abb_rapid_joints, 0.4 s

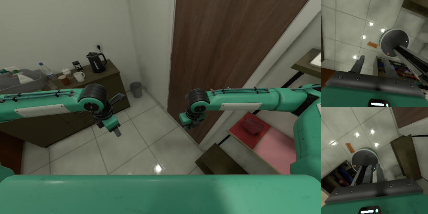R joints 83 44 -96 130 79 -85 69, 414 -143 1121, 0 0 -100, 30 -95 0, 12. L joints 84 58 -88 139 86 -91 34, 378 217 1172, -1 0 -100, -74 -67 1, 60. Torso joints 844. Base. Head 0 50. Camera 133 1 1631, 64 0 -77, 0 -100 0
T_ROB_R: MoveAbsJ [83.2,43.6,-96.0,130.0,79.3,-84.9,69.4], vmax, fine, tool0;
T_ROB_R: g_MoveTo 11.6;
T_ROB_L: MoveAbsJ [84.0,57.9,-88.1,139.1,85.9,-90.6,33.7], vmax, fine, tool0;
T_ROB_L: g_MoveTo 59.9;
Set_torso [844.4];
Set_base [0.0,0.0,0.0];
Set_head [0.0,50.0];

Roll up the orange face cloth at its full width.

T_ROB_R: MoveAbsJ [83.2,43.7,-96.0,130.1,79.3,-84.8,69.4], vmax, fine, tool0;
T_ROB_L: MoveAbsJ [84.0,57.8,-88.1,139.2,85.9,-90.7,33.8], vmax, fine, tool0;
Set_base [-7.1,7.6,14.3];
